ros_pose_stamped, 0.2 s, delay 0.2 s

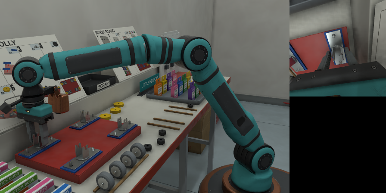R 690 637 61, 0 0 -100, 100 -3 0, 44. Base. Camera 38 1196 447, 41 -86 -30, -90 -43 -2
pose: {position: {x: 0.6902, y: 0.6366, z: 0.0613}, orientation: {x: -0.717, y: -0.697, z: 0.000, w: 0.001}}
gripper: {position: 0.0439}
base: {forward: 0.0000, left: 0.0000, turn_left: 0.000}

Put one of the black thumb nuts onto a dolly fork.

pose: {position: {x: 0.6881, y: 0.6322, z: 0.1139}, orientation: {x: -0.680, y: -0.733, z: -0.004, w: 0.002}}
